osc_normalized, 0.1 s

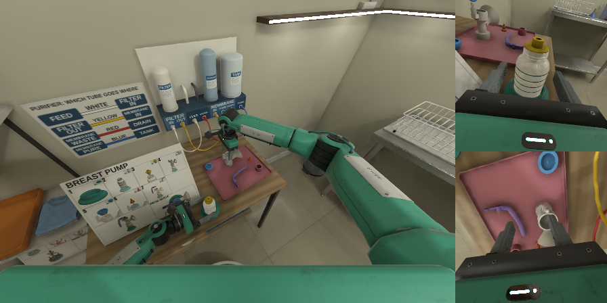R 654 3 927, 1 4 -100, 88 47 2, 59. L 417 91 836, 56 -82 -14, -82 -57 0, 81. Base. Camera 135 1 1498, 68 0 -73, 0 -100 0

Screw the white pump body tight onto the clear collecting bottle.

[0.073, -0.012, -0.022, -0.017, 0.004, 0.010, -0.14, 0.017, -0.023, 0.000, 0.000, 0.000, 0.000, -0.46, 0.000, 0.000, 0.000]
